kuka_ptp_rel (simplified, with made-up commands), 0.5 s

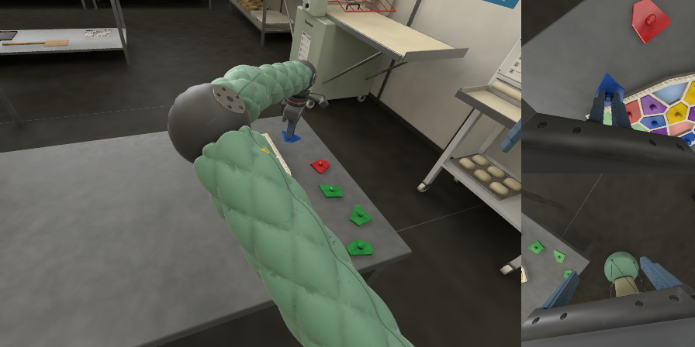R joints 101 19 -65 101 -73 115 -91, 638 68 307, 0 0 -100, 0 -100 0, 110. L joints -47 127 33 80 118 -75 -83, 841 599 71, 0 0 -100, -100 8 0, 13. Torso joints 533. Base. Camera 58 520 615, 70 15 -69, 28 -96 8

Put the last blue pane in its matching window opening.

R: PTP_REL {A1 -0.03, A2 0.03, A3 -0.01, A4 -0.03, A5 -0.02, A6 -0.01, A7 -0.06}
L: PTP_REL {A1 5.99, A2 -6.97, A3 -0.22, A4 9.38, A5 -5.10, A6 -2.61, A7 -15.63}
L: GRIP(8.0)
